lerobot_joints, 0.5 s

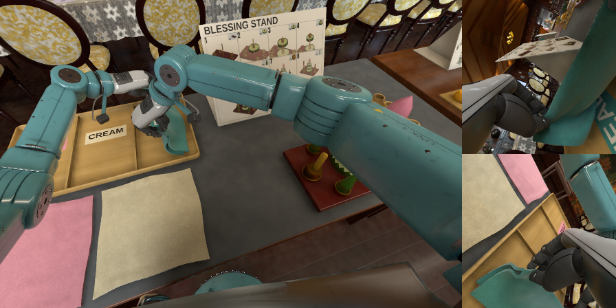R joints 84 -3 -79 63 79 -58 -43, 546 136 99, 31 -3 -95, -15 99 -8, 0, tips 13 41 123, 24 52 125, 4 58 125. L joints 63 19 -25 50 85 -55 -89, 721 170 100, 54 -23 -81, -22 89 -40, 0, tips 15 -40 124, 21 -53 126, 4 -50 125. Torso joints 264. Base. Head -8 55. Camera 157 -10 507, 57 -8 -82, -14 -99 0
{"right_j1.pos": 84.3, "right_j2.pos": -2.8, "right_j3.pos": -79.0, "right_j4.pos": 63.4, "right_j5.pos": 78.5, "right_j6.pos": -57.7, "right_j7.pos": -43.1, "right_grip.pos": 0, "right_thumb_x.pos": 12.8, "right_thumb_y.pos": 41.2, "right_thumb_z.pos": 122.8, "right_index_x.pos": 24.1, "right_index_y.pos": 51.8, "right_index_z.pos": 125.3, "right_middle_x.pos": 4.4, "right_middle_y.pos": 57.6, "right_middle_z.pos": 125.4, "left_j1.pos": 62.6, "left_j2.pos": 18.7, "left_j3.pos": -24.6, "left_j4.pos": 49.9, "left_j5.pos": 84.8, "left_j6.pos": -55.1, "left_j7.pos": -89.0, "left_grip.pos": 0, "left_thumb_x.pos": 14.6, "left_thumb_y.pos": -39.7, "left_thumb_z.pos": 123.7, "left_index_x.pos": 21.0, "left_index_y.pos": -52.9, "left_index_z.pos": 125.8, "left_middle_x.pos": 3.9, "left_middle_y.pos": -50.4, "left_middle_z.pos": 125.2, "t1.pos": 263.8, "forward.pos": 0.0, "left.pos": 0.0, "turn_left.pos": 0.0, "pan.pos": -8.0, "tilt.pos": 55.0}

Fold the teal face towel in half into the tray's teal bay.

{"right_j1.pos": 84.9, "right_j2.pos": -8.2, "right_j3.pos": -85.0, "right_j4.pos": 56.6, "right_j5.pos": 80.9, "right_j6.pos": -53.2, "right_j7.pos": -43.4, "right_grip.pos": 0, "right_thumb_x.pos": 17.7, "right_thumb_y.pos": 65.6, "right_thumb_z.pos": 111.5, "right_index_x.pos": 19.2, "right_index_y.pos": 34.9, "right_index_z.pos": 117.1, "right_middle_x.pos": 4.7, "right_middle_y.pos": 49.2, "right_middle_z.pos": 121.4, "left_j1.pos": 60.8, "left_j2.pos": 19.4, "left_j3.pos": -22.2, "left_j4.pos": 45.8, "left_j5.pos": 88.0, "left_j6.pos": -55.8, "left_j7.pos": -96.9, "left_grip.pos": 0, "left_thumb_x.pos": 18.2, "left_thumb_y.pos": -66.2, "left_thumb_z.pos": 111.5, "left_index_x.pos": 19.1, "left_index_y.pos": -33.7, "left_index_z.pos": 116.6, "left_middle_x.pos": 5.0, "left_middle_y.pos": -41.7, "left_middle_z.pos": 120.2, "t1.pos": 263.8, "forward.pos": 0.0, "left.pos": -0.1, "turn_left.pos": 0.0, "pan.pos": -7.9, "tilt.pos": 55.0}
